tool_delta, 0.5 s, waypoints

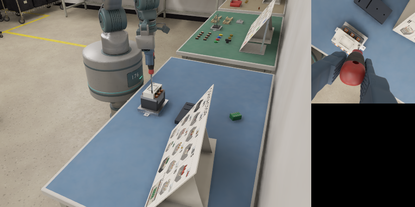R -34 454 961, 1 100 -1, -10 -1 -99, 31. Base. Camera 732, -1 57 82, 100 2 0

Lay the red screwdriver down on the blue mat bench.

R496499500500500524469 B500500500
